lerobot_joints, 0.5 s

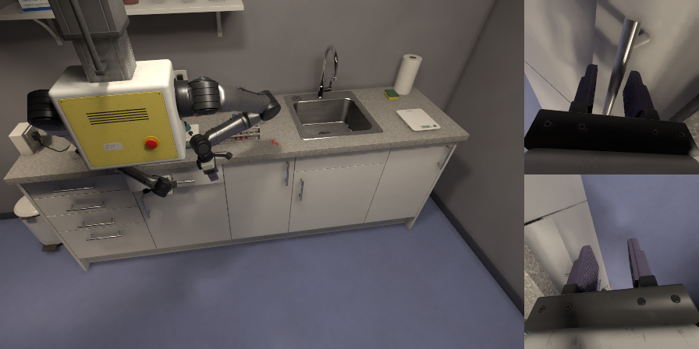R joints 55 45 -126 140 30 -89 22, 157 -224 955, -1 -21 -98, -100 2 0, 40. L joints 38 9 -124 85 -18 -85 36, 308 15 792, 78 -2 -62, 62 -1 78, 36. Torso joints 540. Base. Camera -859 -267 1864, 73 -13 -68, -17 -98 0
{"right_j1.pos": 54.8, "right_j2.pos": 45.1, "right_j3.pos": -126.1, "right_j4.pos": 139.9, "right_j5.pos": 30.3, "right_j6.pos": -89.2, "right_j7.pos": 22.1, "right_grip.pos": 42, "left_j1.pos": 37.5, "left_j2.pos": 9.5, "left_j3.pos": -124.4, "left_j4.pos": 85.0, "left_j5.pos": -17.7, "left_j6.pos": -84.6, "left_j7.pos": 36.2, "left_grip.pos": 38, "t1.pos": 540.3, "forward.pos": 0.0, "left.pos": 0.0, "turn_left.pos": 0.0}

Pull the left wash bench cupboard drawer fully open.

{"right_j1.pos": 54.8, "right_j2.pos": 45.2, "right_j3.pos": -126.1, "right_j4.pos": 139.9, "right_j5.pos": 30.3, "right_j6.pos": -89.2, "right_j7.pos": 22.2, "right_grip.pos": 42, "left_j1.pos": 37.5, "left_j2.pos": 9.5, "left_j3.pos": -124.4, "left_j4.pos": 85.0, "left_j5.pos": -17.7, "left_j6.pos": -84.6, "left_j7.pos": 36.2, "left_grip.pos": 0, "t1.pos": 540.3, "forward.pos": -0.1, "left.pos": 0.0, "turn_left.pos": 0.0}
